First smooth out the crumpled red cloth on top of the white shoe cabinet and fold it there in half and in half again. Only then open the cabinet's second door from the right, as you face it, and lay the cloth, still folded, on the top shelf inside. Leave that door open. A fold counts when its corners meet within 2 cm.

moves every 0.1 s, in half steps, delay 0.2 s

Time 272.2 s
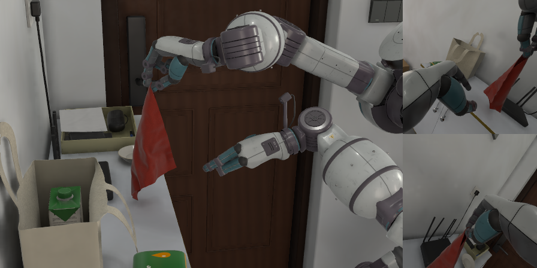C522 R473596574451581532433442546000t521549651i527567653m509556579e557588652 L510643560421551534545511589020t521470653i523414655m508446593e630659479

R519500512501524498500e542460462 L494510544516474512500
R515496509501520498500e539466467 L494508534513480510500
R512498507500512497500e526476477 L496506522508486506500
R505500504500506497500e514488488 L496504512505492504500
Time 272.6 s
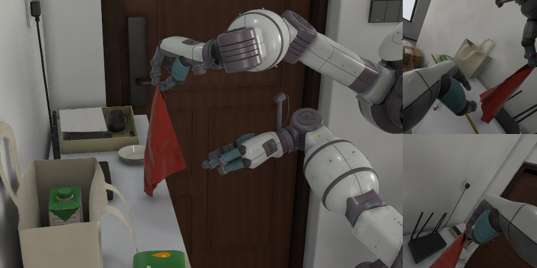C522 R477597577459582540442442558000t521549651i527567653m509556579e563583644 L508644569410537523525502597020t521470653i523414655m508446593e613667490

Re506494495 L498502506
R500500500
hold
hold
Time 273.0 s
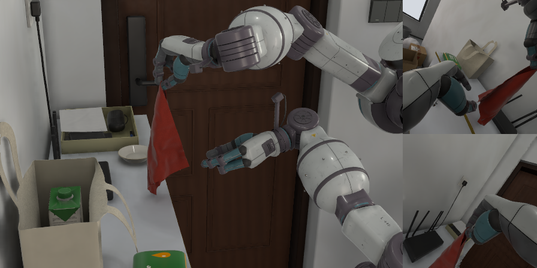C522 R478596578461582542444443560000t521549651i527567653m509556579e567580641 L508645571408534519520500598020t521470653i523414655m508446593e608670495

R499500502
hold
R500500500
hold
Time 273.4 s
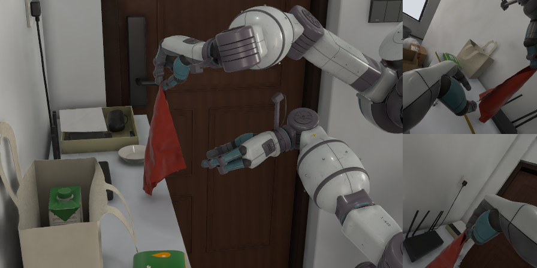C522 R478597578462582542444443560000t521549651i527567653m509556579e567580641 L508645571408534519520500598020t521470653i523414655m508446593e608670495

hold
hold
hold
hold
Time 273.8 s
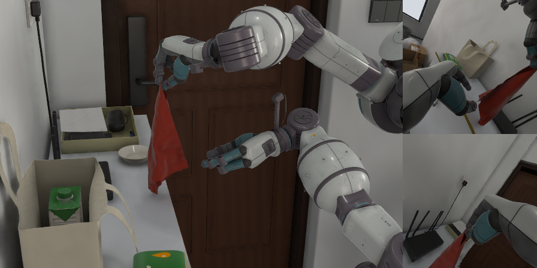C522 R479596578461582542444443560000t521549651i527567653m509556579e567580641 L508645571408534519520500598020t521470653i523414655m508446593e608670495

hold
hold
hold
hold
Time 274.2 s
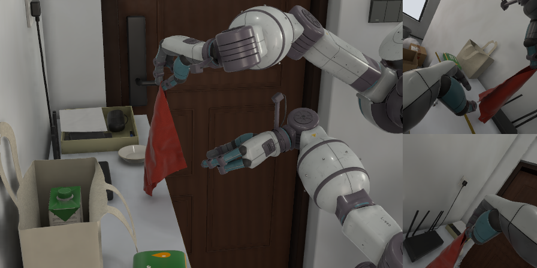C522 R479597578461582542444443560000t521549651i527567653m509556579e567580641 L508645571408534519520500598020t521470653i523414655m508446593e608670495

hold
hold
hold
hold
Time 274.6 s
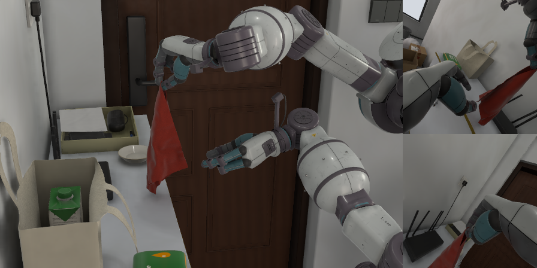C522 R479597578461582542444443560000t521549651i527567653m509556579e567580641 L508645571408534519520500598020t521470653i523414655m508446593e608670495

hold
hold
hold
hold
